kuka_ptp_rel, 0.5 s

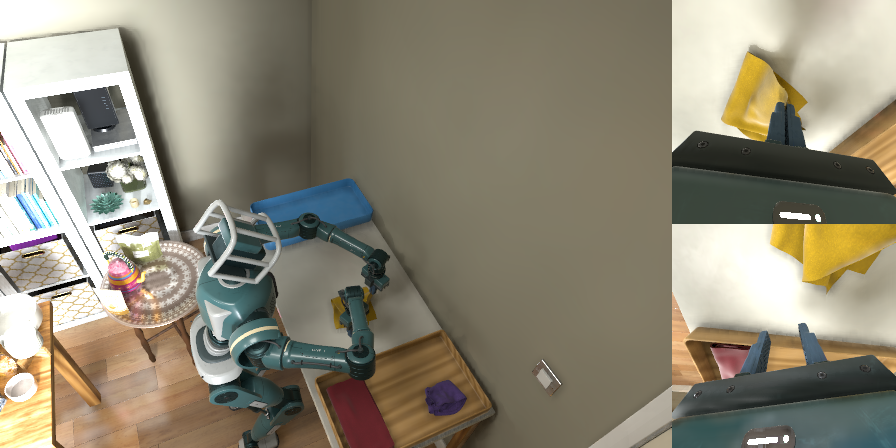R joints 101 35 -110 111 -91 80 -38, 420 -142 886, 5 -12 -99, 92 40 0, 40. L joints 86 3 -93 55 -92 85 74, 561 5 878, 1 1 -100, 38 -93 0, 2. Torso joints 356. Base. Camera -37 -936 2451, 27 62 -73, 93 -36 4

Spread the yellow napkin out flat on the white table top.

R: PTP_REL {A1 -2.80, A2 -3.88, A3 2.11, A4 -11.87, A5 3.76, A6 -0.63, A7 10.72}
R: GRIP(43.6)
L: PTP_REL {A1 2.68, A2 8.75, A3 1.32, A4 7.80, A5 1.43, A6 2.34, A7 -18.29}
L: GRIP(0.6)
